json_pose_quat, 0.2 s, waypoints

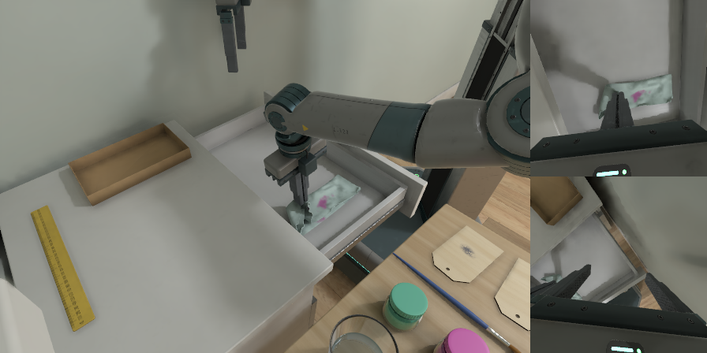R 599 64 910, 0 0 -100, 0 -100 0, 128. L 419 364 702, -10 -10 -99, -70 -70 15, 3. Camera 425 882 1268, 10 -71 -69, -99 -11 -4
{"right": {"position": [0.599, 0.064, 0.910], "rotation": [0.001, 1.000, 0.000, -0.001], "gripper": 0.128}, "left": {"position": [0.419, 0.364, 0.702], "rotation": [0.068, 0.920, -0.384, -0.027], "gripper": 0.003}}

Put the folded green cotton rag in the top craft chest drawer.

{"left": {"position": [0.440, 0.375, 0.707], "rotation": [0.076, 0.920, -0.384, -0.029], "gripper": 0.005}}
